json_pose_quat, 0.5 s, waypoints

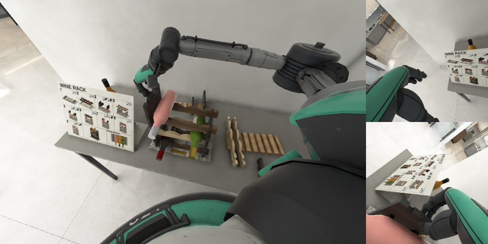R 494 -111 322, 13 -16 -98, 66 75 -3, 8, tips 16 35 124, 24 57 126, 6 58 125, -10 43 56, -22 42 51. L 484 356 567, 0 0 -100, -100 0 0, 96, tips 15 12 123, 21 -106 124, 4 -106 125, -13 -107 122, -28 -104 102. Base. Head -27 50. Camera 80 -35 656, 55 -29 -78, -45 -89 1
{"right": {"position": [0.494, -0.111, 0.322], "rotation": [0.091, 0.351, 0.931, -0.052], "gripper": 0.008, "thumb": [0.016, 0.035, 0.124], "index": [0.024, 0.057, 0.126], "middle": [0.006, 0.058, 0.125], "ring": [-0.010, 0.043, 0.056], "little": [-0.022, 0.042, 0.051]}, "left": {"position": [0.484, 0.356, 0.567], "rotation": [0.001, 0.707, -0.707, 0.000], "gripper": 0.096, "thumb": [0.015, 0.012, 0.123], "index": [0.021, -0.106, 0.124], "middle": [0.004, -0.106, 0.125], "ring": [-0.013, -0.107, 0.122], "little": [-0.028, -0.104, 0.102]}, "base": [0.000, 0.000, 0.000], "head": [-0.470, 0.873]}

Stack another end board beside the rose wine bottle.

{"right": {"position": [0.493, -0.111, 0.322], "gripper": 0.011, "thumb": [0.015, 0.033, 0.125], "index": [0.024, 0.060, 0.126], "middle": [0.006, 0.060, 0.125], "ring": [-0.011, 0.043, 0.056], "little": [-0.021, 0.042, 0.051]}, "left": {"position": [0.484, 0.355, 0.567]}, "head": [-0.468, 0.872]}
